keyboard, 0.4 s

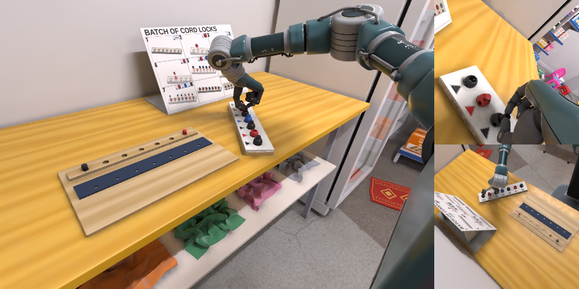R 116 322 742, 6 100 -2, 89 -5 46, 1, tips 17 34 106, 19 56 107, 7 45 63, -10 43 56, -22 42 51. Base. Camera 367, 2 53 84, 100 -4 0

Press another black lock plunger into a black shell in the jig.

> d1 r1 x1
